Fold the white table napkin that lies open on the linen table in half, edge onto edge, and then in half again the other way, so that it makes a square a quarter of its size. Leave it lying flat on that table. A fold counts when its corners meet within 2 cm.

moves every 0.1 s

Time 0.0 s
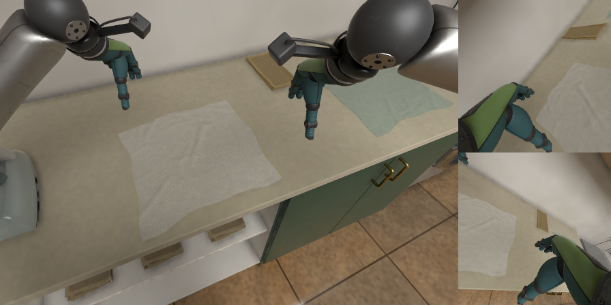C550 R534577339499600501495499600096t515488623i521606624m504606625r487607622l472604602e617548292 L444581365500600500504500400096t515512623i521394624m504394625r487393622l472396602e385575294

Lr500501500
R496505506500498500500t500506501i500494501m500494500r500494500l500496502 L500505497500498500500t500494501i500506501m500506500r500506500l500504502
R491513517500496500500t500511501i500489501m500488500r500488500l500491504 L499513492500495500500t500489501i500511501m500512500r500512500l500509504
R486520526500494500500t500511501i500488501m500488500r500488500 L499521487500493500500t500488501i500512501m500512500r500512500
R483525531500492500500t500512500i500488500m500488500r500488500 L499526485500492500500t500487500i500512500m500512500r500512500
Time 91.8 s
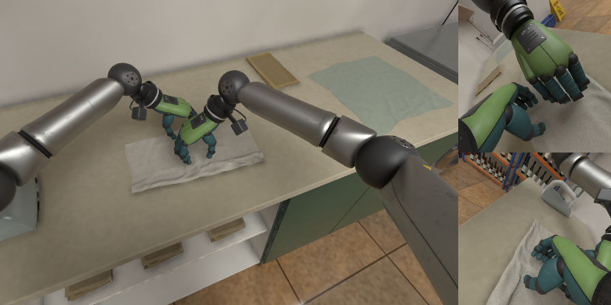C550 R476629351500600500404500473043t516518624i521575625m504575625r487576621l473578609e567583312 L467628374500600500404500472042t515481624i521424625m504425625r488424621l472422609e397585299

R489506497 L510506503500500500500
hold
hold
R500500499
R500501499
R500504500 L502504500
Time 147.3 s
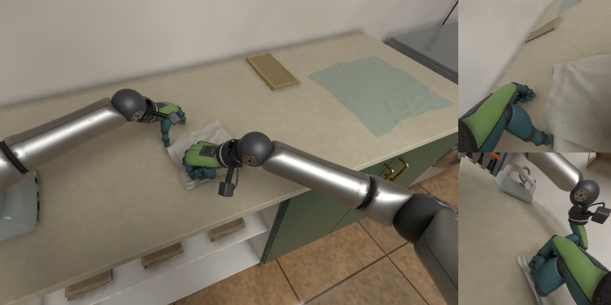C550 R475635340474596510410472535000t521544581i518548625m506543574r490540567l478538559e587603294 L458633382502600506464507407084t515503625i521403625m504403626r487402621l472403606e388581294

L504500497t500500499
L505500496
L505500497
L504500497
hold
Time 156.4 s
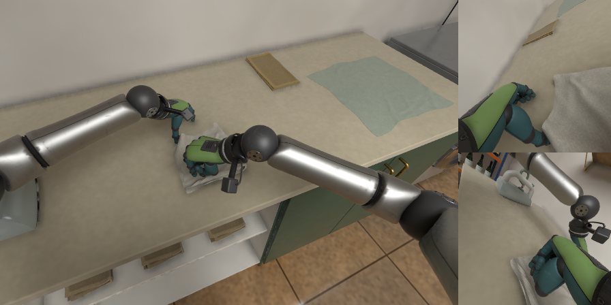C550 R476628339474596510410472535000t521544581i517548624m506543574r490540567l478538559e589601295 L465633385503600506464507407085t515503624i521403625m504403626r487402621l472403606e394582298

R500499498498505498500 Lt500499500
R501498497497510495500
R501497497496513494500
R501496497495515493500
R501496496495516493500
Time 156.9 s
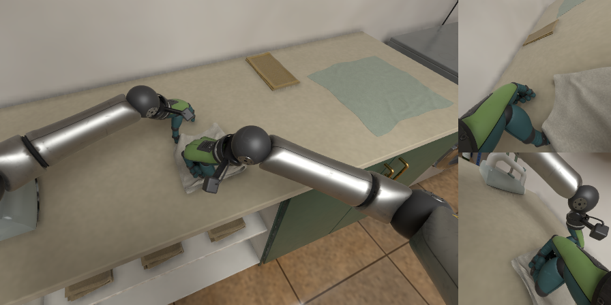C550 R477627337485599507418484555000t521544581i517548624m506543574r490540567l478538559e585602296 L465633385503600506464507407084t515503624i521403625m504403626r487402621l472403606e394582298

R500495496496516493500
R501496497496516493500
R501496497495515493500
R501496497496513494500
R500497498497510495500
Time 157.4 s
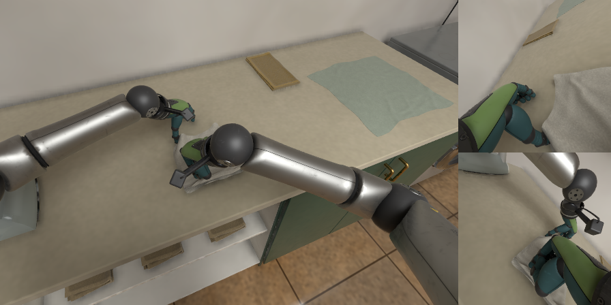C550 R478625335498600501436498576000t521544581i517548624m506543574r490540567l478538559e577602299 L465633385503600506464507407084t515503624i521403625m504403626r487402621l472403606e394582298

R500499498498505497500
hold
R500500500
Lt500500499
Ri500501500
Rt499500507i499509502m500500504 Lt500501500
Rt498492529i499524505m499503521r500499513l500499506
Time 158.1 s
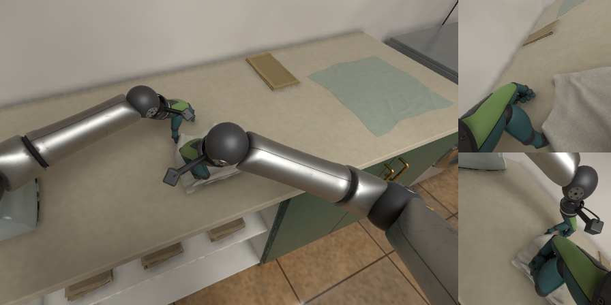C550 R478625335500600500438500578000t521544582i517548624m506543575r490540567l478538559e575602300 L465633385503600506464507407085t515503624i521403625m504403626r487402621l472403606e394582298

Rt495468543i499546503m498525542r499507537l500501527
Rt495449534i504550499m499549544r498544553l497525546
Rt496455515i502530497m499557528r498561541l493560537
Rt498472500i502517496r499552517l494562515
Rt499489497i502509497m500519500r500529500l498537498 Lt500499500
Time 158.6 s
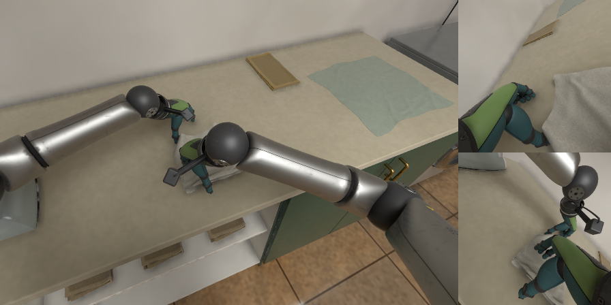C550 R478625335500600500437500578092t515492624i519599626m504600626r488594624l472589608e575602300 L465633385503600506464507407085t515504624i521403625m504403626r487402621l472403606e394582298

Ri502507498r500513498l501513495
Rl501506497
Rt500508501i501496500m500494500r500495499l500497502
R499501500t500514501i500488501m500488500r500489500l500492504
Rt500516501i500487500m500488500r500489500l500490505
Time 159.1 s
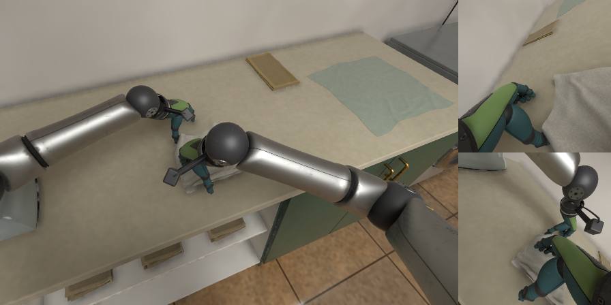C550 R478625335500600500438500578088t515496624i521598626m504600625r488600622l472597606e575602300 L465633385503600506464507407085t515503624i521403625m504403626r487402621l472403606e394582298

R499501501t500513500i500489500m500488500r500489500l500490503
R499502501t500513500i500489500m500488500r500489500l500489502
R498502501t500514500i500487500m500488500r500489500l500489501 Lt499500501
Rt500513500i500488500m500488500r500489500l500488500
R499501501t500510500i500488500m500488500r500488500l500489500
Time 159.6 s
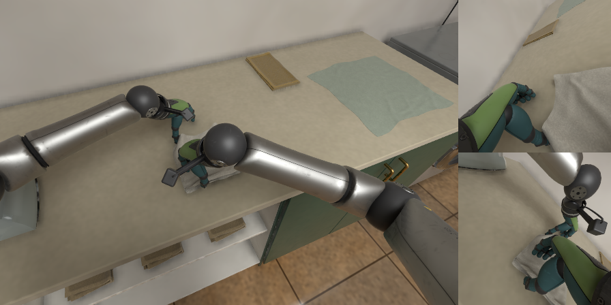C550 R477625335500600500437500578047t515517624i521578625m504581625r488582622l472580609e574602300 L465633385503600506464507407085t515503625i521403625m504403626r487402621l472403606e394582298

R499501501t500508500i500490500m500488500r500488500l500495500 L500501500
R498501500t500502500i500495500m500495500r500495500l500495500
R498501500t500502500i500497500m500496500r500494500 Lt500500499
R499502501t501502500i500498500m500499500
R499502501t501510498i500493499m500497499
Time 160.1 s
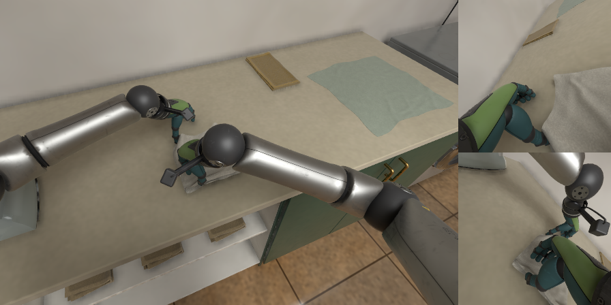C550 R477626335500600500438500578030t515524624i521569625m504570625r488570622l472571609e573602300 L465633385502600506464507407085t515503624i521403625m504403626r487402621l472403606e394582298

Rt500502500i500498500m500499500
R498501500t500499500i500501500
R498501501
R498501501
R499501500
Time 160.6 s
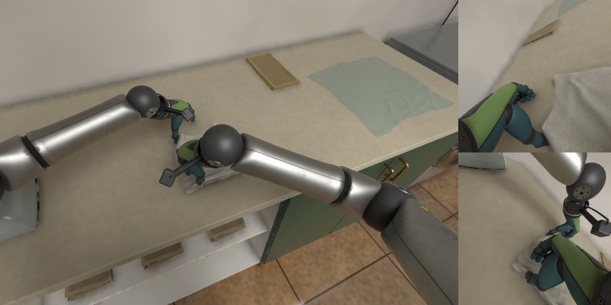C550 R476627336500600500438500578027t515526624i521568625m504569625r488569622l472571609e573603300 L465633385503600506464507407085t515504624i521403625m504403626r487402621l472403606e394582298

R499501500 Lt501499500
R499502501
R499502501
R499501500
R498501500
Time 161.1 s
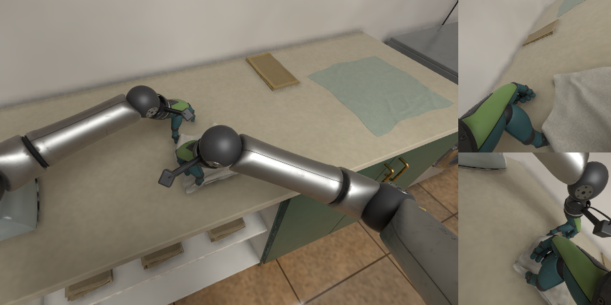C550 R475627336500600500437500578028t515526624i521568625m504569625r488569622l472571609e572603300 L465633385503600506464507407085t515503624i521403625m504403626r487402621l472403606e394582298

hold
R499501501 Lt501500501
R499501501
R499501501
hold
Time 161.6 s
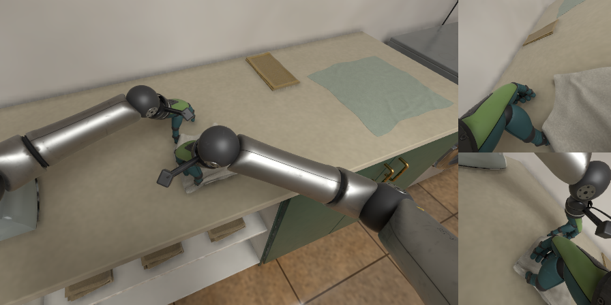C550 R475628336500600500437500578028t515526624i521568625m504569625r488569622l472571609e572603300 L465633385503600506464507407085t515503625i521403625m504403626r487402621l472403606e394582298

hold
R496505498
R492510497
R494511498
R497510499
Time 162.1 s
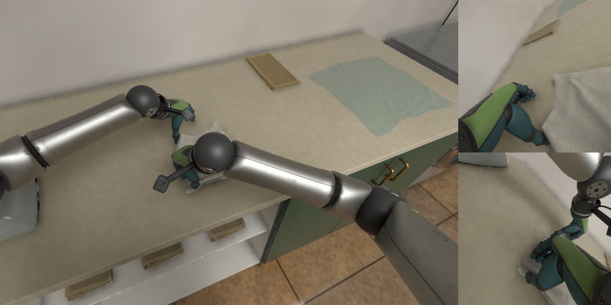C550 R472632335500600500438500578028t515526624i521568625m504569625r488569622l472571609e570605299 L465633385502600506464507407085t515503625i521403625m504403626r487402621l472403606e394582298

R499508500 Lt500500499
R500506500
R500504500
hold
hold
hold
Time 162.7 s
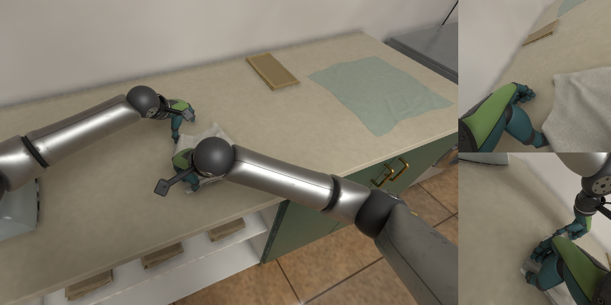C550 R472634335500600500437500578028t515526624i521568625m504569625r488569622l472571609e570606299 L465633385503600506464507407085t515503624i521403625m504403626r487402621l472403606e394582298

R501501499t500504500i500496500m500495500r500494500l500495500
R502501498
R503501497i500495500m500495500r500494500l500495500
R503501497t500503500i500495500m500495500r500494500l500494500 Lt500499501
R502501497t500503500i500495500m500495500r500494500l500494500
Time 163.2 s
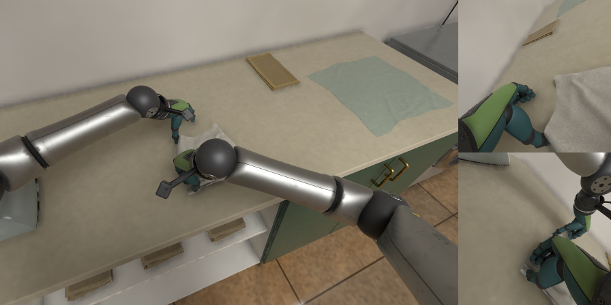C550 R473634334500600500437499578017t515530624i521563626m504562625r488560622l472563609e571606298 L465633385503600506464507407085t515504624i521403625m504403626r487402621l472403606e394583298

R502501497t500503500i500495500m500495500r500494499l501494500
R502501497t500504500i500494500m500495500r500494499l501494500
R503501497t500504500i500493500m500495500r500494500l500494500
Rt500504500i500493499m500495499l500494500
R502501498t500504500i500493499m500495500r500495500l500494500
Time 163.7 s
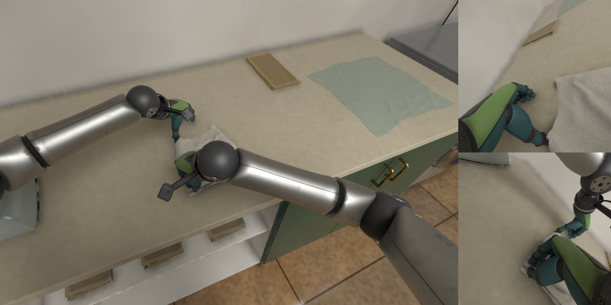C550 R474634333500600500437499578004t515535624i521555626m504554625r488552622l472554610e572606298 L465633385502600506464507407085t515503625i521403625m504403626r487402621l472403606e394582298

Rt500504500i500494499m500495500r500495500l500494500 Lt500499500
Rt500504500i500495499m500496500
Rt500505500i500494499m500495500
Rt500506500
R500499500t500504499i500497499m500499499 Lt500499500
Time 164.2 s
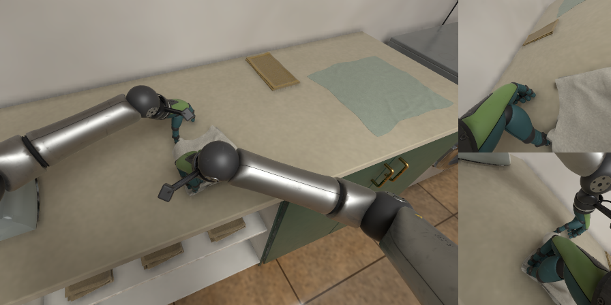C550 R474634333500600500437500578000t516536626i521551626m504550627r488547622l472549610e572607298 L465633385502600506464507407085t515503625i521403625m504403626r487402621l472403606e394582298

R500496501t501520493i499490496m500494497
R499492502t503535484i498482492m501490494
R499489502t506544476i497478489m501487493
R500492501t506543476
hold
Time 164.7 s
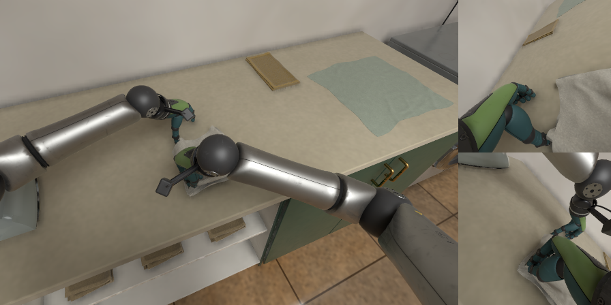C550 R474630333500600500437500578000t514540625i522549625m505549626r488547622l472549610e572605299 L465633385502600506464507407085t515503624i521403625m504403626r487402621l472403606e394582298

R500500500m500487493
hold
Ri496478488
hold
Rt506541477i496477488
hold
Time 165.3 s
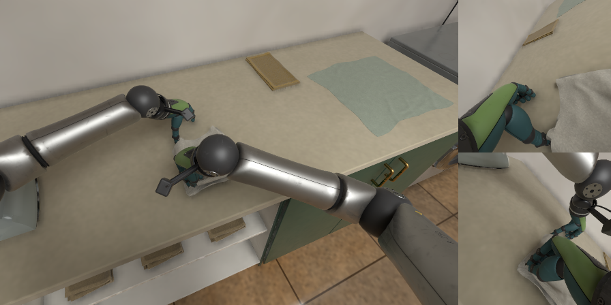C550 R474630333500600500437500578000t514542624i522550626m504549626r488547622l472549610e572605299 L465633385503600506464507407085t515503624i521403625m504403626r487402621l472403606e394582298

Lt500498500
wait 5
Lt499499500
hold
hold
hold
Lt500500501
hold
hold
hold
hold
Lt500500499
hold
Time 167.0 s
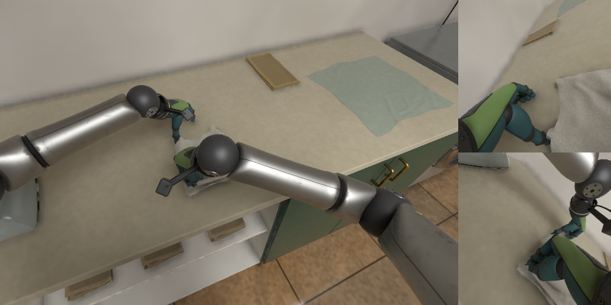C550 R474630333500600500438500578000t514542624i522550626m504549626r488547622l472549610e572605299 L465633385502600506464507407084t515503625i521403625m504403626r487402621l472403606e394582298

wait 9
Lt501500501
hold
hold
hold
hold
hold
hold
Lt500500499
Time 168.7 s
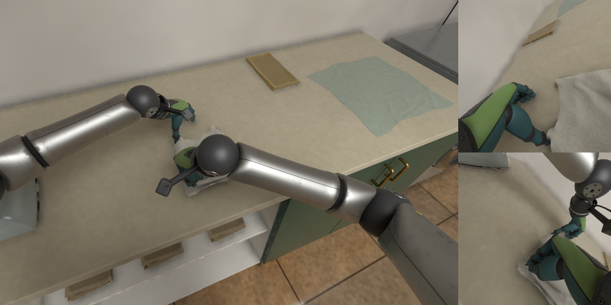C550 R474630333500600500437500578000t514542624i522550626m504549626r488547622l472549610e572605299 L465633385502600506464507407085t515503625i521403625m504403626r487402621l472403606e394582298

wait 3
Lt500499500
hold
hold
R502496502500503500500e501496503 L498500501500495500500
R504491504500506500500 L496500502500491500500
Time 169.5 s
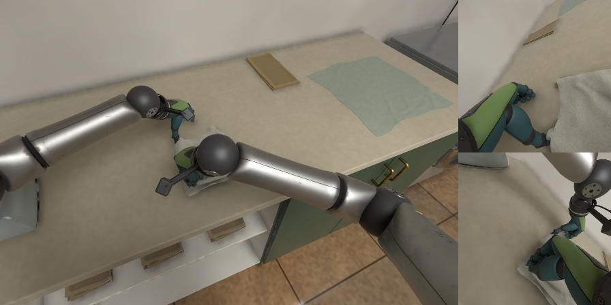C550 R474630333500600500438500578000t514542624i522550626m504549626r488547622l472549610e572604299 L464633385502600506465507407085t515503624i521403625m504403626r487402621l472403606e394583298

R505489505500508500500 L496500502501489500500
R505488505500509500500 L496500501501488500500t500499501
R505489505500509500500 L496500500500489500500
R505490505500508500500 L496500500500490501500
R503494504500505500500 L498501501500493501500
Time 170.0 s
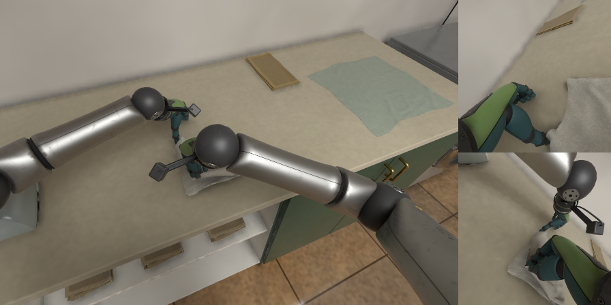C550 R477624336499600500452500588000t514543624i522550626m504549626r488547622l472549610e571603301 L462633386501600507487507401084t515503625i521403625m504403626r487402621l472403606e396584298

hold
Lt501500500
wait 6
Lt502499500
hold
hold
hold
hold
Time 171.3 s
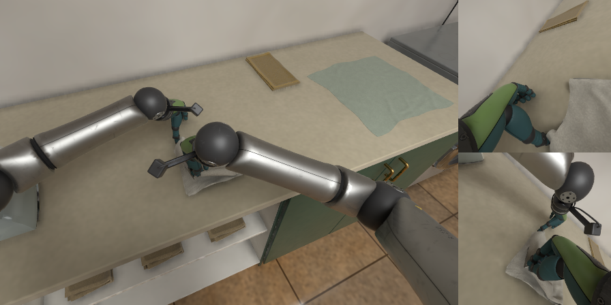C550 R478623337499600500453500588000t514543624i522550626m504549626r488547622l472549610e570603301 L462633386500600507489507401085t515503624i521403625m504403626r487402621l472403606e396584299

L496500498
L493500497e492496496
L491501496
L491501495t499500500
L490500494
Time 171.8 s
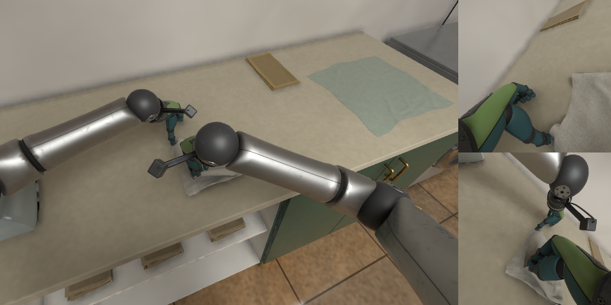C550 R478623337499600500453500588000t514543624i522550626m504549626r488547622l472549610e570603301 L457633384500600507489507401084t516503625i521403625m504403626r487402621l472403606e393583297

L490500494
L491501495
L492501495
L494500496t499501500
L495500497
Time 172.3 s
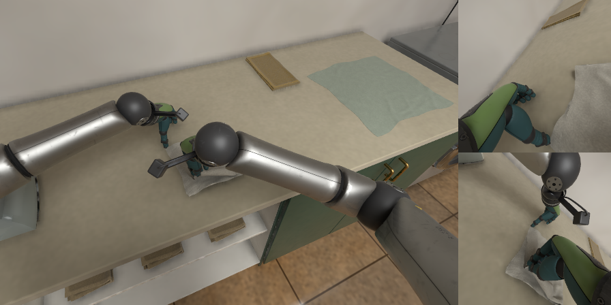C550 R478623337499600500453500588000t514543624i522550626m504549626r488547622l472549610e570603301 L453633382500600507489507401085t516503624i521403625m504403626r487402621l472403606e389583294

hold
hold
Lt499499500
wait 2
L500496500
L499492500
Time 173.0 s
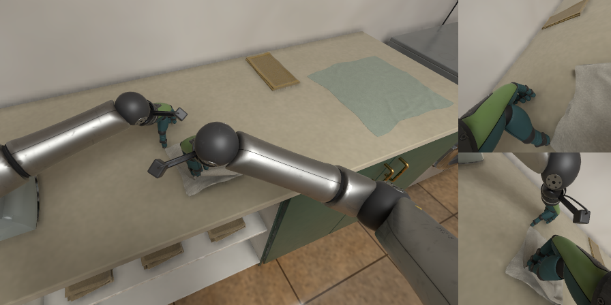C550 R478623337499600500453500588000t514543624i522550626m504549626r488547622l472549610e570603301 L453632381500600507489507401085t515503624i521403625m504403626r487402621l472403606e388583293

R500500498 L496489501
R499500497 L492488502
R500500495 L490487503
R500500494500498499500 L490487502
R500500493 L493492501
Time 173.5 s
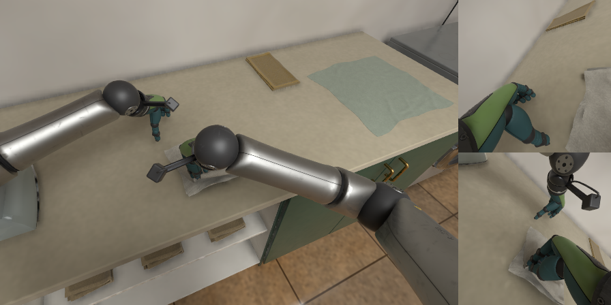C550 R477623335500600500452500588000t514543624i522550626m503549626r488547622l472549610e570603301 L449626382500600507489507401085t515503624i521403625m504403626r487402621l472403606e386580293

R500500493500498500500
R500500493500497500500 L500500500
R500500494
R499500496500499500500
hold
